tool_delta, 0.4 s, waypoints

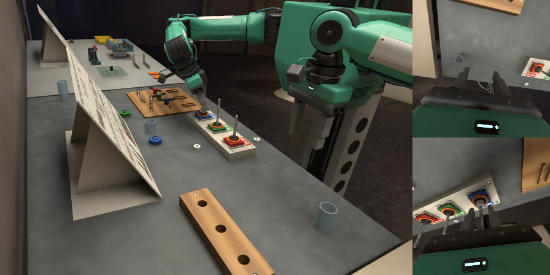R 19 380 941, 44 89 11, -23 0 97, 32. L 228 269 532, 0 100 0, -47 0 88, 57. Base. Camera 453, 3 48 88, 100 -7 0

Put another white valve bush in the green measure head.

R446492386500501500500 L500500500500500500500 B500500500
